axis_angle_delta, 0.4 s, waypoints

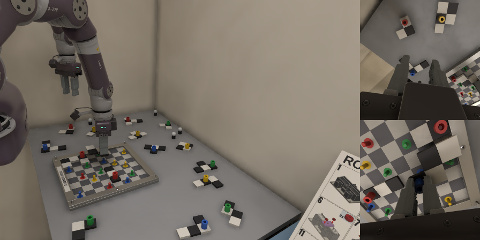R 371 61 65, -1 -1 -100, 25 97 -1, 15. L 334 349 202, 0 0 -100, 57 -82 0, 36. Base. Camera 132 -739 533, 53 75 -39, 83 -55 7

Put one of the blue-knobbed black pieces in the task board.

right position: -0.1 0.1 -1.0; rotation: 0.81 -0.51 -0.28 0.3; gripper: 0.0
left position: -0.1 0.0 0.0; rotation: -0.50 0.87 0.02 0.1
base: 0.0 0.0 0.0
